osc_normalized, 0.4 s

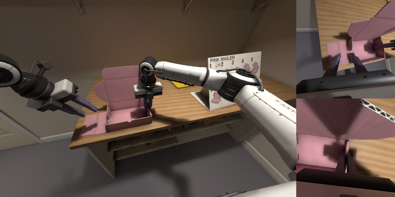R 529 -114 849, 5 0 -100, -2 -100 0, 9. L 505 163 935, 29 -32 -90, -2 -95 33, 50. Base. Head -14 40. Camera 152 -21 1259, 74 -19 -64, -25 -97 0

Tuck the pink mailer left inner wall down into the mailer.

[-0.001, -0.019, 0.004, 0.165, -0.004, 0.000, 0.89, 0.123, 0.543, -0.136, -0.209, 0.236, -0.101, 0.22, 0.000, 0.000, 0.000, 0.000, 0.000]
